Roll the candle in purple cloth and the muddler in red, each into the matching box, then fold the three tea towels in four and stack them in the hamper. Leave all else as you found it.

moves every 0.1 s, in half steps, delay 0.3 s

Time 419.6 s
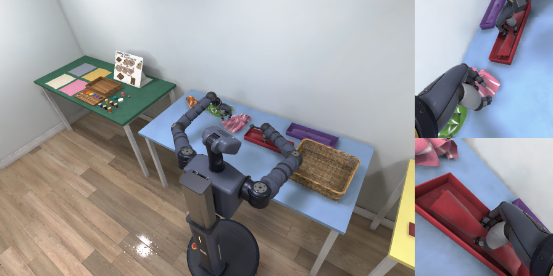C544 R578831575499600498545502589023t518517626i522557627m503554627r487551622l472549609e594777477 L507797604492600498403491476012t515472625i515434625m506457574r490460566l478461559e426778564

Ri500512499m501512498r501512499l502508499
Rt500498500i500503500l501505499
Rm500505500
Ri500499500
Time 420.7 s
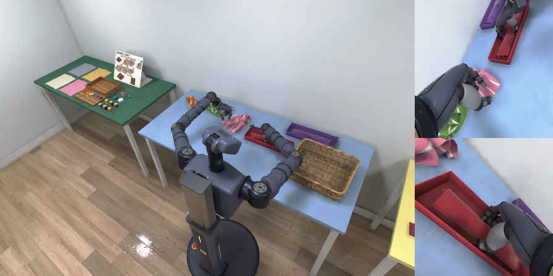C544 R578831575499600498545502589047t515516624i521578625m504578625r488578622l472580609e594777477 L507797604492600498403491476012t515472625i515434625m506457574r490460566l478461559e426778564

R499452499m500499500
R499452499
R499450496500502500500
R494450489500504500500e506466497
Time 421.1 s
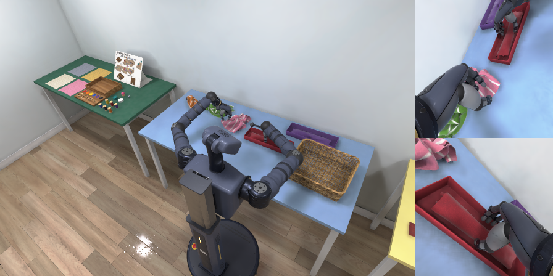C544 R578826575499600498545502589049t515515624i521578625m504580626r488578622l472580609e595775477 L507797604492600498403491476012t515472625i515434625m506457574r490460566l478461559e426778564

R488450483501504499500
R483450475501504499500
R478452468500504500500
R477456461500504500500
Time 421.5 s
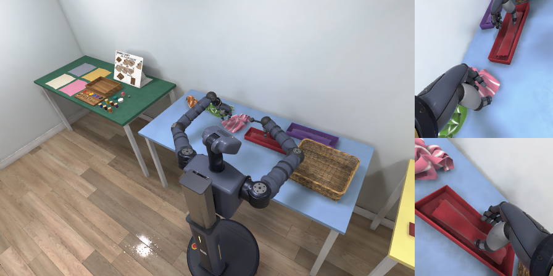C544 R577815574499600498547502588048t515515624i521578625m504579625r488578622l472580609e596769477 L507797604492600498403491476012t515472625i515434625m506457574r490460566l478461559e426778564

R474462458500504500500
R472466457500504500500
R472470457
R474476461500502500500
